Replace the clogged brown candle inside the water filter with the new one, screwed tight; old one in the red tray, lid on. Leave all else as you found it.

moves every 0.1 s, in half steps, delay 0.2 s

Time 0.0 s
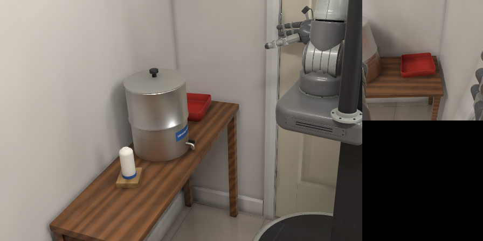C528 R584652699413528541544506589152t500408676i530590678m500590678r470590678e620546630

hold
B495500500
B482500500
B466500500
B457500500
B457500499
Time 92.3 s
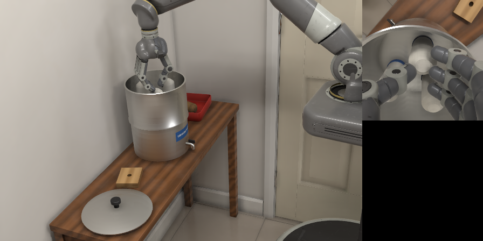C528 R463665642500600501410500457017t500479675i530519678m500519678r470519678e556571617

R500500500500398500500
R500500500500398500500
R500502500500396500500
R500506500500398500500
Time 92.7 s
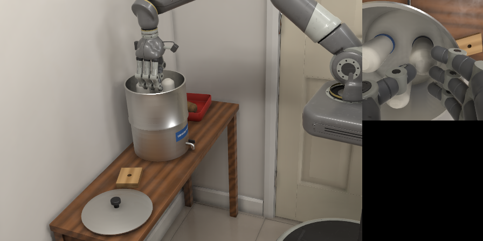C528 R463665642500600500467500406017t500479675i530519678m500519678r470519678e557573622

R500506500500412500500
R500504500500450500500
hold
hold
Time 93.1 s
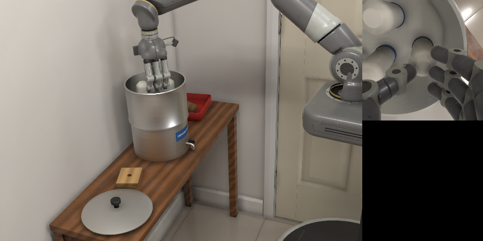C528 R463666642500600500541500409017t500479675i530519678m500519678r470519678e558574625

R502510501
R500522500t500503501i500495500m500496500r500495500
R500522500t500504501m500495500
R499520502500506500500t500499500i500494500m500499500r500494500
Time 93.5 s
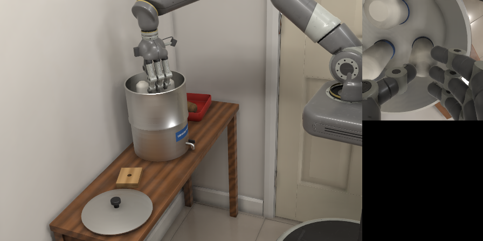C528 R463667642500600500547500412017t500479675i530519678m500519678r470519678e558574626

R499522502500544500500i500494500r500494500
R499522502500584500500i500494500r500494500
R499520502501600498500i500494499m500500501r500494499
R499518502501602498500t500501500i500499499m500499500r500499499
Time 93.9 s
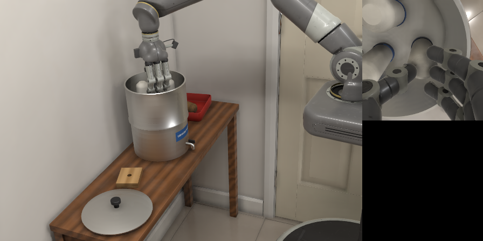C528 R463668642500600500533500406017t500479676i530513678m500520678r470513678e557575626

R499518502501602498500t500504499i500499499m500497499r500499499e492500488
R501518503501604498500
R499518502501604498500
R500516500501602498500
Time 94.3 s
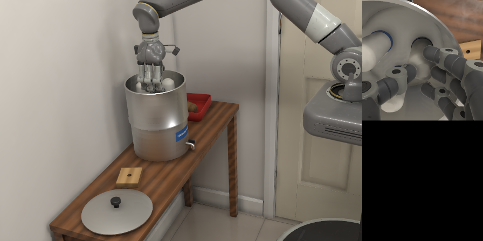C528 R463669642500600500458500409019t500480675i530509677m500522678r470509677e556574622

R500516500500602500500
R499516502500604500500
R499516502501604498500
R499516502499604497500
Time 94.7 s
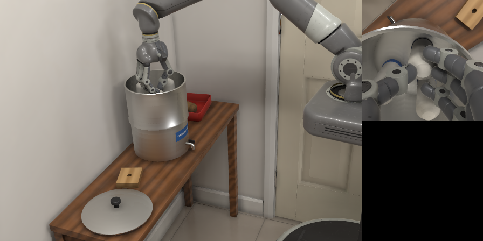C528 R463669642499600500406499465019t500480675i530509677m500522677r470509677e555572618

R499520502498604499500
R499528502500602500500
R499534502501604498500
R499536502499606497500
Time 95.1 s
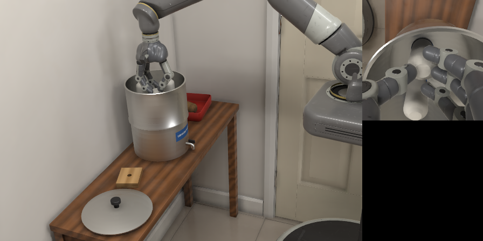C528 R463669642499600500409500542019t500480675i530509677m500522677r470509677e553572613

R499536502499608497500
R499536502499608497500
R499536502499608497500
R499536502499608497500
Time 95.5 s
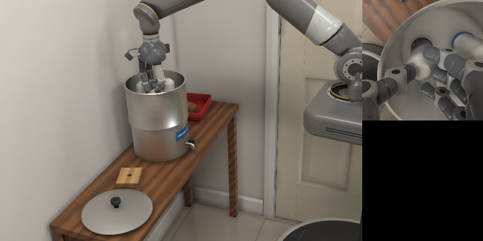C528 R463669642499600500468499595019t500479674i530509677m500522677r470509677e551572607

R499536502499608497500
R499536502499608497500
R499536502498608499500
R499536502498610499500
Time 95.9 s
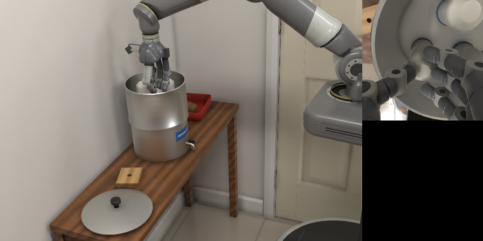C528 R463669642499600501547500588019t500480674i530509677m500522677r470509677e549573601

R501534503499610497500
R501532507499610497500
R502530505498610499500
R506528507499612497500
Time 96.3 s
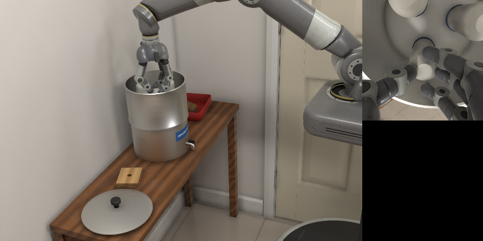C528 R463670641499600501597501526025t500480674i530507676m500528679r470509677e546575595

R505526504499594497500
R504526502499552497500
hold
hold
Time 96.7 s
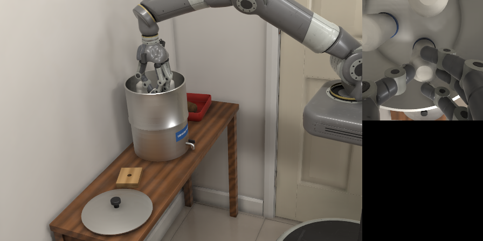C528 R463671642499600501587501452028t500478675i530505676m500529679r470509677e543578589

R504500500499504497500t500505499m500491499
R504474500t500502500i500501501m500496500
R504458502501498503500t500500499i500499499m500502500r500501500
R502448496504488506500t500496500i500503499m500507500r500505500
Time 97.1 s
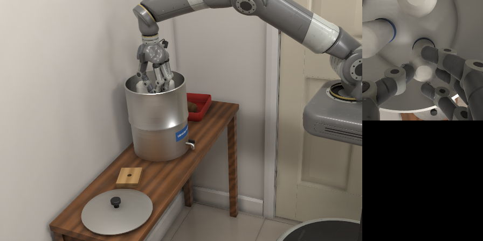C528 R463670642500600500584500446028t500476676i530507677m500528679r470509677e543578589

R499448479506476511500t500494501i500515501m500506500r500515501
R493448459509464518500t500497501i500516502m500500499
R491464439513458519500m500496499e559440468
R489486424513456519500i500506500m500494499e557448467
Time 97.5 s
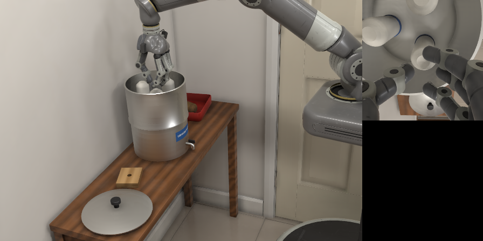C528 R463660640495600502589506454032t500475675i530511676m500531679r470514678e549572587

R486508421515456520500i500503500
R487518423517458521500t500499500r500501500
R487526423518458519500
R487532428518458519500t500496500i500504500m500503500r500504500
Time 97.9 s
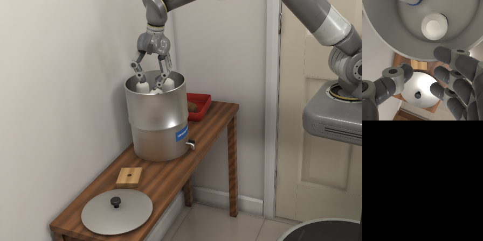C528 R460656625478597508596523487028t500474676i530523678m500526678r470523678e561560579

R486536430519460520500
R487538428519460520500t500496500i500504500m500503500r500504500
R488542431521458521500t500495500i500505500m500504500r500505500
R486546434521460521500
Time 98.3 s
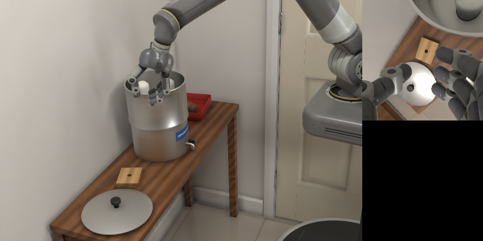C528 R456662609460591511590537522032t500471676i530526678m500527678r470526678e568555574

R486548436524462520500t500494500i500506500m500506500r500506500
R486552436524462520500t500497500i500503500m500504500r500503500
R486554434523462522500t500493500i500507500m500507500r500507500
R487556439525462523500t500496500i500503500m500503500r500503500
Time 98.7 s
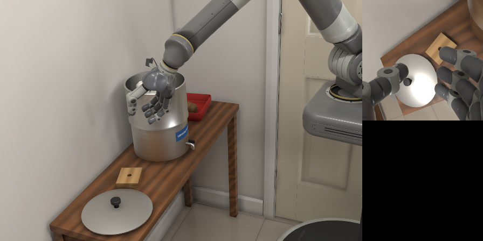C528 R453672594444582511572542555042t500466676i530532678m500531678r470532678e569555572

R485558438525462523500t500492500i500508500m500507500r500508500
R482564439524462520500t500496500i500503500m500503500r500503500e452542484
R479568440526460514500t500491500i500508500m500509500r500508500
R479574440528460511500t500497500i500503500m500503500r500503500
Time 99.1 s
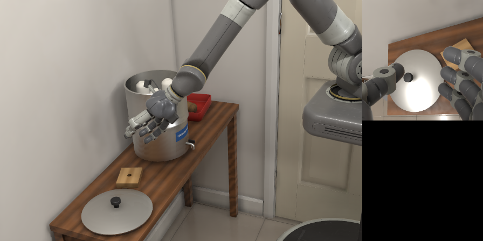C528 R449684579428570507545539581054t500460676i530538678m500537678r470538679e563560571

R478578443529460509500t500491500i500509500m500509500r500509500
R475580449528460506500t500496500i500504500m500503500r500504500
R476582458528462506500t500490500i500510500m500510500r500510500
R478582468526464506500t500496500i500503500m500503500r500503500e454576476
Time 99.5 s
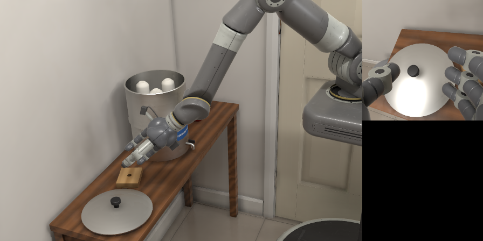C528 R445699565422562497514522597067t500454676i530544678m500544678r470544679e551573564

R482566481520472505500t500492500i500507500m500508500r500507500e464562483
R487546494514482504500m500505500e475544493
R492524503e487524500
R497508503502498501500e495508502
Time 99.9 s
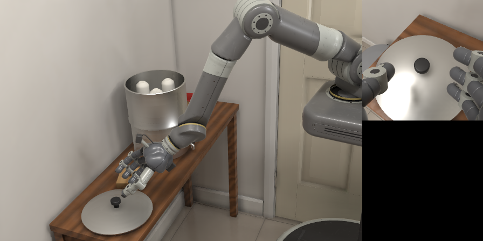C528 R440716557421560488487503599081t500447676i530551678m500551678r470551679e542587559

Re499500502
hold
Ri500501500r500501500
Rt500494501i500510501m500506501r500512500
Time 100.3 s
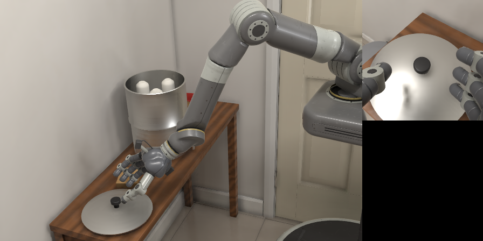C528 R439719557421560487484500599089t500443676i530555678m500555678r470555679e540590559

Rt500485503i500531499m500517502r500528499
Rt500476502i500550491m500523501r500555487
Rt500474500i500549484m500528499r500549484
Ri500531485r500536481
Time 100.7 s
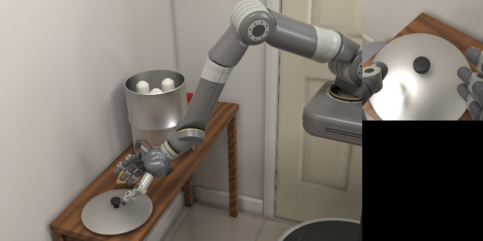C528 R439719557421560487484500599110t500433678i530576679m500567680r470575679e540591559

Ri500516489m500510498r500517488
Rt500492497i500510493r500510492
Rt500495498r500504497
Rt500501499i500505496m500496500r500502498
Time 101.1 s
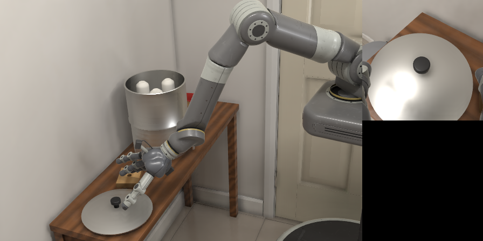C528 R439719557421560487484500599152t500412678i530617662m500590678r470621659e540591559

R498504499t500502501i500502499m500494502r500501500
R496508500t500510504i500496503m500484505r500497503
R494514499t500505499i500501499m500495499r500501500
R492518498t500508498m500494498
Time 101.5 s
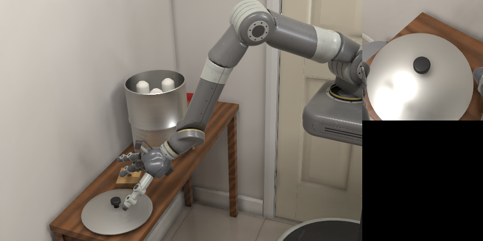C528 R438719557421560487484500599151t500411677i530624657m500585679r470625657e540591559

R489518499t500506497m500497497
R489518499t500507499m500492499
R489518499t500508499m500490499
R487518499t500508500m500489500
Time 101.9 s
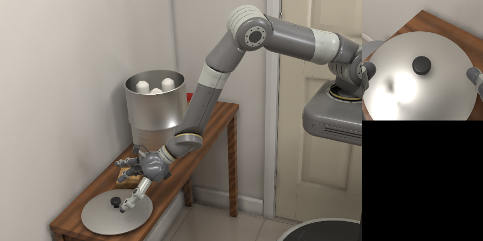C528 R436723557421560487484500599131t500420676i530622660m500575679r470625657e538595559

R487518499t500508500m500489500e491522496
R487516499t500507500m500488500e494520495
R487516499t500507500m500488500e493520497
R487514499t500508500m500488500e494518499
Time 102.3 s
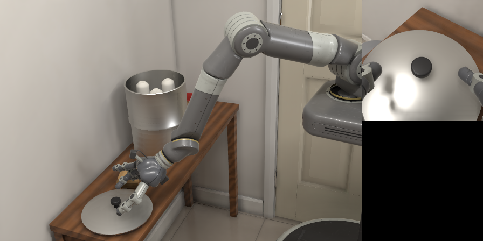C528 R433727556421560487484500599109t500429676i530622659m500562678r470625657e536599559

R490510498t500509500m500488500e496512500
R494506499t500509500m500488500e496510500
R496502500t500510500m500488500e498504499
Rt500510500m500490500e500502500
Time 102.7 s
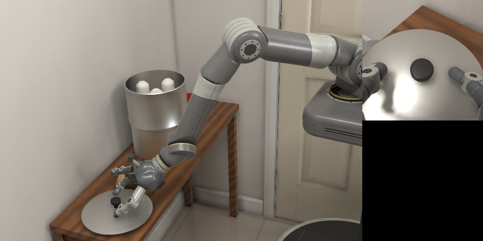C528 R431730556421560487484500599086t500438676i530622659m500547678r470625657e535603558

Rt500509500m500495500
Rt500504500m500495500
Rt500504500m500495500
Rt500505500m500495500
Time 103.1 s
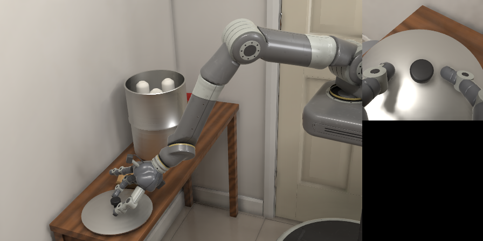C528 R431731556421560487484500599065t500448676i530622659m500536678r470625657e534604558

Rm500495500
Rt500505500m500495500
Rt500505500m500495500
Rt500505500m500495500
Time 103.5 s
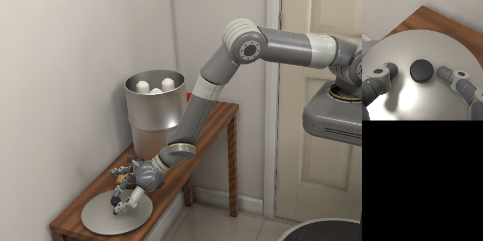C528 R431731556421560487484500599054t500453676i530622659m500530678r470625657e534604558

Rt500505500m500495500
Rt500506500m500495500
Rt500506500m500495500
Rt500506500m500500499
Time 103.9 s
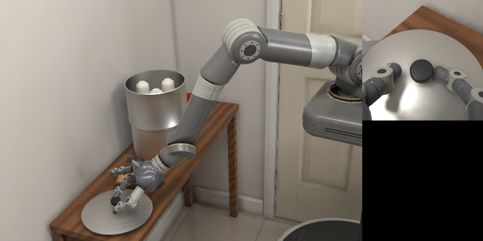C528 R431731556421560487484500599044t500458676i530622659m500525678r470625657e534604558

Rt500506499
Rt500506500m500501500
Rt500506499
Rt500506500
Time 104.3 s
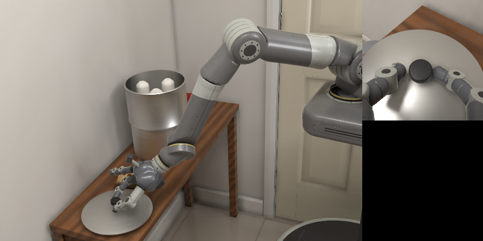C528 R431731556421560487484500599036t500465676i530622659m500524678r470625657e534604558

Rt500506500
Rt500505500
Rt500508497i500501499m500486495r500497502
Rt500516494i500497502m500472489r500494505
Rt500523490i500494505m500462481r500493506
Ri500492506m500464483r500492506
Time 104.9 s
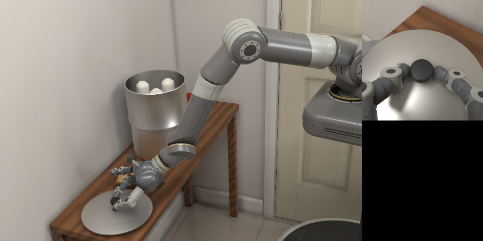C528 R431731556421560487484500599030t500471676i530622659m500524678r470624658e534604558

Rt500524491i500494504m500463483r500492506
Ri500496503r500492506
Rr500492505
Ri500502499m500463482r500492505
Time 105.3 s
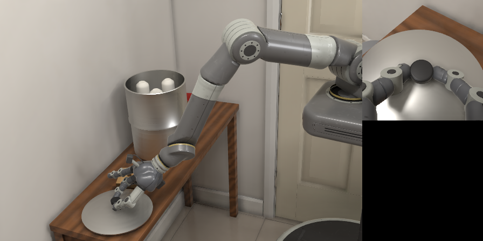C528 R431731556421560487484500599027t500472675i530609669m500522678r470615665e534604558

R502496501r500492505
R502482501r500492505
R500462500i500499500r500492504
R499440502500504500500e521452499
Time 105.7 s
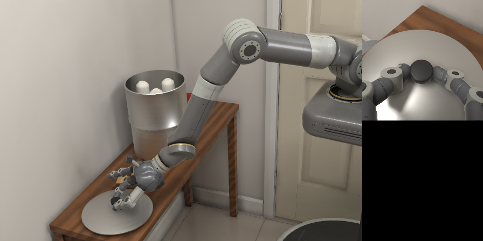C528 R431731556421560487484499599027t500472675i530608670m500522678r470605671e534603558

R501422503500506500500i500498501e529442489
R504408506500508500500i500495503r500497501e538432489
R506400511500510500500e545428494
R506396520500512500500e548426500
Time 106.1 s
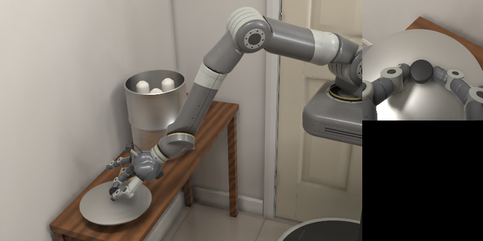C528 R431719556421560489486499599027t500472675i530607671m500522678r470598675e539594558

R509398524500512500500e548430505
R512402532500510500500i500498501e549434509
R514406537500510500500e549438514
R516408547500510500500e549442518
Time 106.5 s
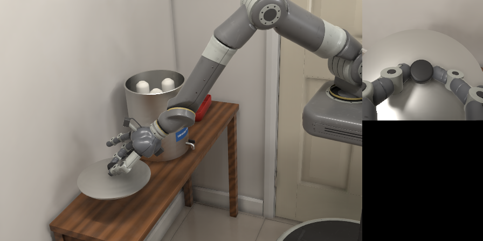C528 R432697560420560496495500600027t500472675i530602673m500522678r470596676e549578558

R518412552500510500500
R519414559500512500500i500498501
R521420563500512500500
R523426570500510500500
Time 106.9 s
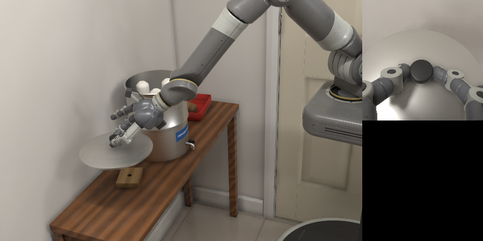C528 R436677570420560502502500600027t500472675i530601674m500522678r470596676e560565562

R523432575500510500500
R525438578500510500500
R527442579500510500500
R527448583500512500500
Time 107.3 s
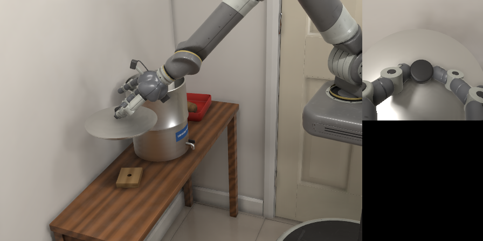C528 R441660586420560508510500599027t500472675i530599675m500522678r470596676e570555570

R528454588501512498500
R529460589500510500500
R530466591500510500500
R533472595500510500500
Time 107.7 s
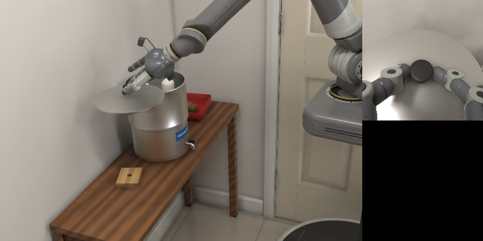C528 R447649604421560515519500598027t500472675i530599675m500522678r470596676e579549578

R531478594500510500500
R532486597500512500500
R532494597500512500500
R531504594500510500500
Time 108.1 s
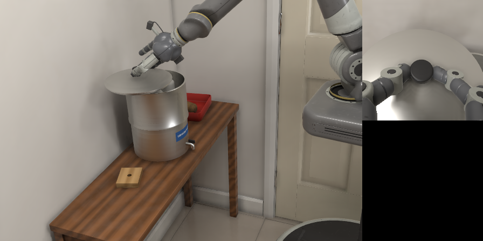C528 R454643625423560521526500597026t500472675i530599675m500522678r470596676e586545589

R532514592500510500500
R527532579500510500500e486508526
R521546560500508500500e474514514
R511546534500506500500e471514506
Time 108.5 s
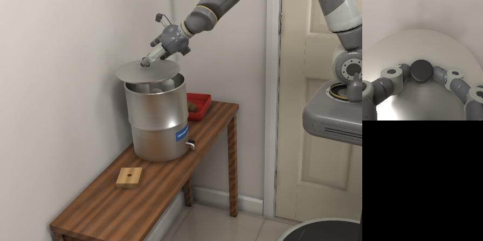C528 R461644647425560527534500594026t500472675i530599675m500522678r470596676e588545598

R507536514
R502518501
hold
R501498498
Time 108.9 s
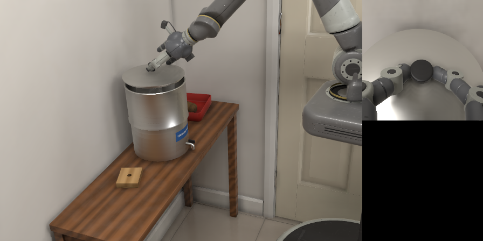C528 R463653655426560530538500592026t500472675i530599675m500522678r470596676e582548601

hold
hold
hold
R502500501
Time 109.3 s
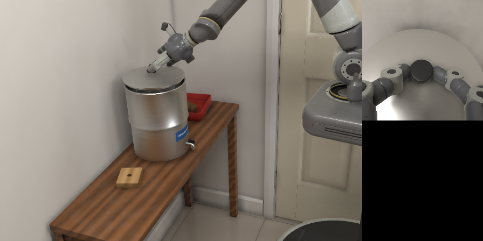C528 R464654655426560531538500592026t500472675i530599675m500522678r470596676e582548601

R504504502
R504508500
R503508499
R503508499
R502510501
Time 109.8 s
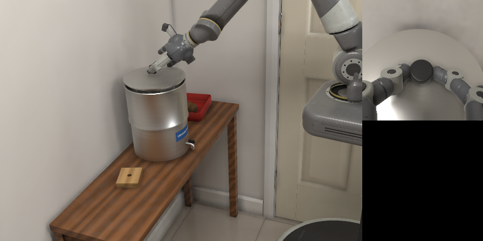C528 R464655655426560531538500592026t500472675i530599675m500522678r470596676e581548601

R502510501
R500508500
R500508500
R500508500
